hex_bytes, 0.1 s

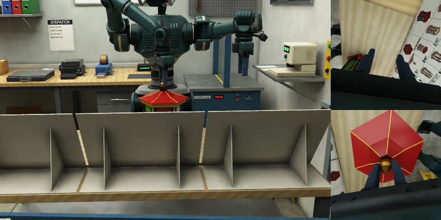R -12 324 1571, 0 100 0, -37 0 93, 27. L 307 256 1437, 0 100 1, 6 1 -100, 51. Base. Camera 597, 0 28 96, 100 1 0

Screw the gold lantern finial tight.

800800800800800800CEC8008008008008008008A6800800800
